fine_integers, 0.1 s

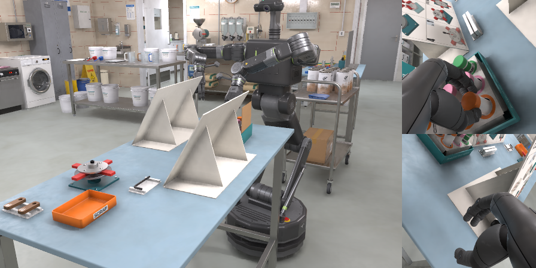R 359 -233 991, 0 0 -100, 78 63 0, 45, tips 15 17 124, 24 78 125, 6 77 125, -10 40 66, -22 39 60. L 495 61 962, 0 0 -100, -95 -32 0, 23, tips 15 -27 124, 24 -64 125, 7 -67 126, -10 -43 56, -22 -42 50. Base. Camera 1825 1023 1380, -72 -62 -30, -65 76 -1
35885,-23336,99123,-13580,-28314,-65,4534,1457,1699,12388,2370,7750,12514,631,7715,12519,-988,4042,6623,-2150,3917,5996,49473,6117,96246,-25469,18354,46,2307,1510,-2713,12444,2378,-6363,12549,658,-6677,12585,-1000,-4311,5559,-2178,-4171,5050,0,0,0

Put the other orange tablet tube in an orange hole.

35883,-23342,99114,-13582,-28317,-60,4561,1468,1677,12389,2367,7756,12511,628,7780,12513,-994,4015,6580,-2137,3918,6006,49570,6159,95748,-25463,18355,45,756,1609,-4225,12041,2178,-5663,12249,658,-5877,12285,-1034,-4255,5581,-2104,-4087,5121,-2,-15,-2
